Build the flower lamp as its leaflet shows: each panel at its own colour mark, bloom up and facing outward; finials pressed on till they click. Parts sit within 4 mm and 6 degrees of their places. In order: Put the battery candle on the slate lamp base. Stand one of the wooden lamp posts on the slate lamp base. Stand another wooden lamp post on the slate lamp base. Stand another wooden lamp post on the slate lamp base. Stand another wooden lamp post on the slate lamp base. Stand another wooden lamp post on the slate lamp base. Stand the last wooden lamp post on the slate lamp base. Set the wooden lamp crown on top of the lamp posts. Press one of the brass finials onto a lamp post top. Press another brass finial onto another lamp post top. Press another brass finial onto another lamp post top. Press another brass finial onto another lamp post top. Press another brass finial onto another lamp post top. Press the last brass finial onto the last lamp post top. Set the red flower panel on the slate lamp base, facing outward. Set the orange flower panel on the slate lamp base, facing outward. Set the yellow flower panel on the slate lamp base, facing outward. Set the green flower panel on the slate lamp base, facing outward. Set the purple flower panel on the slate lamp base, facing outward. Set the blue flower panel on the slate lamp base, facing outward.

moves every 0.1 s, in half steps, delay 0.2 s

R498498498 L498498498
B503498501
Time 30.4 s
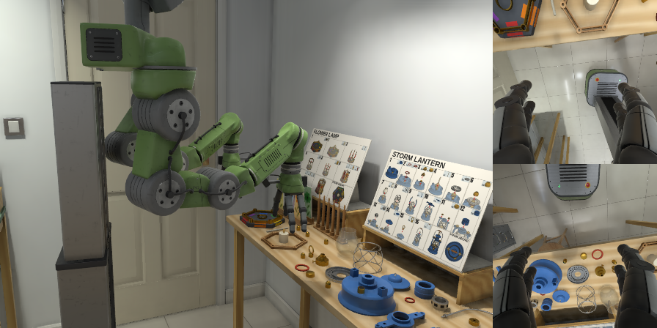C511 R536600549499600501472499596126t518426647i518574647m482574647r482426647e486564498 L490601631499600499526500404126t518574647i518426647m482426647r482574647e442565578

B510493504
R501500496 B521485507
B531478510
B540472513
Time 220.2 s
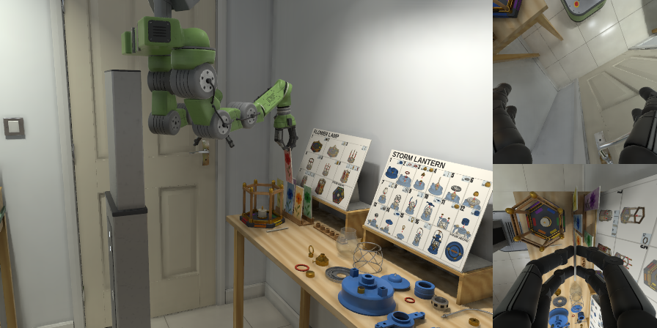C511 R550569700514599506590485540000t518495645i518507646m482506646r482494646e499529631 L461582778499600500401499516126t518596631i518404633m482403633r482596632e435535704

hold
hold
hold
hold
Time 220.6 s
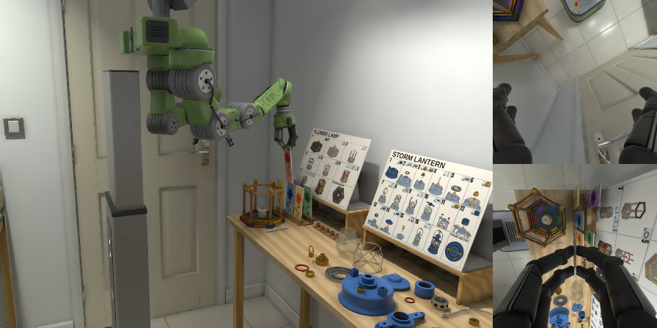C511 R549567695514599507590484540000t518495645i518507646m482506646r482494646e499530630 L460580774499600501401499516126t518596631i518404633m482403633r482596632e435535703

R483494495498500502500
R460486483499500504500
R433488475499502506500
R413494477497502507500
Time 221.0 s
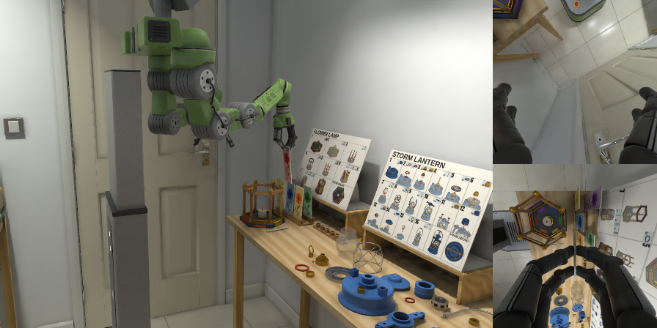C511 R546567697513599506591486540000t518495645i518507646m482506646r482494646e497529629 L460581777499600500401499516126t518596631i518404633m482403633r482596632e435535704

R402498485495500507500
R399502493495500507500
R402506495495502507500
R408506494497502507500
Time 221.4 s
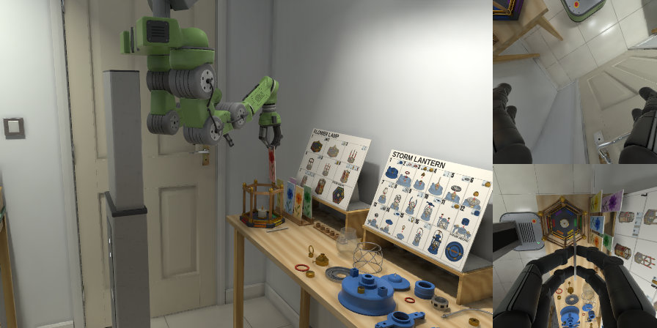C511 R526566693509600504591490540000t518495645i518507646m482506646r482494646e487529624 L460581775499600501401499516126t518596631i518404633m482403633r482596632e435535704

R420504494497500507500
R438502493497500507500
R462504494497500507500
R482508499
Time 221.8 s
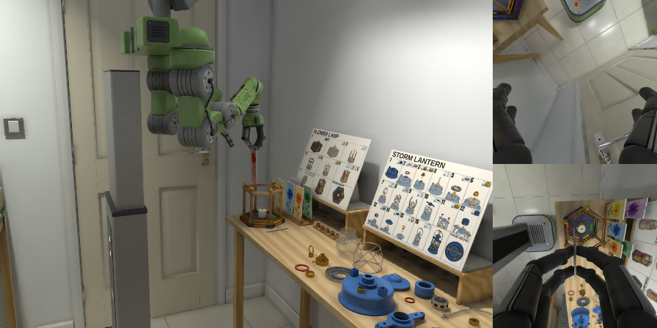C511 R510567693505600502592494539000t518495645i518507646m482506646r482494646e479529621 L460581776499600501401499516126t518596631i518404633m482403633r482596632e435535704

R492506501499500504500
hold
hold
hold
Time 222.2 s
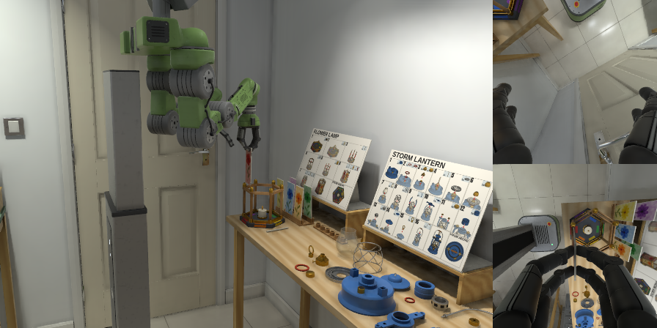C511 R507569693502600501592497539000t518495645i518507646m482506646r482494646e479528621 L460581776499600501401499516126t518596631i518404633m482403633r482596632e435535704

hold
hold
R499498494
R499498494
